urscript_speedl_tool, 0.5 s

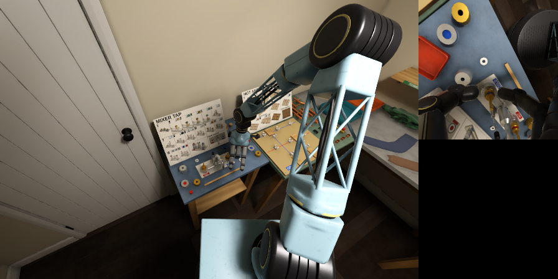R 162 811 576, -2 100 -7, -14 -7 -99, 32, tips 0 -29 158, 30 121 160, 0 27 160, -30 123 158. Base. Camera 906, 0 77 64, 100 0 0

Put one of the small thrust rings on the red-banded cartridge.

speedl(in_tool([0.054, -0.024, 0.105, 0.00, -0.03, 0.71]), a=5)
rq_move(201)
set_thumb([0.000, 0.000, 0.000])
set_index([0.000, 0.002, -0.002])
set_middle([0.000, 0.000, 0.000])
set_ring([0.000, 0.002, 0.000])
set_base([0.000, 0.000, 0.000])
